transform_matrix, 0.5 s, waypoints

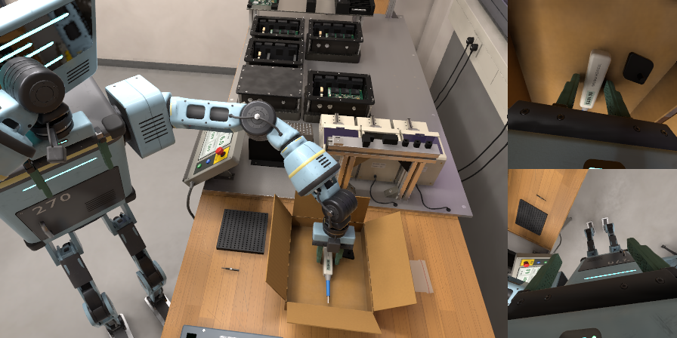R 298 22 1313, 0 0 -100, 0 -100 0, 110. L 589 506 880, 13 -12 -98, 71 70 0, 42. Camera 891 -11 1851, -54 43 -73, 62 79 0
right matrix: 1.000 0.001 0.000 0.298 0.001 -1.000 0.000 0.022 0.000 0.000 -1.000 1.313; gripper: 0.110
left matrix: -0.692 0.711 0.126 0.589 0.700 0.703 -0.125 0.506 -0.177 0.002 -0.984 0.880; gripper: 0.042

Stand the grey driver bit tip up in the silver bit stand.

left matrix: -0.643 0.757 0.116 0.581 0.752 0.653 -0.089 0.499 -0.143 0.030 -0.989 0.920
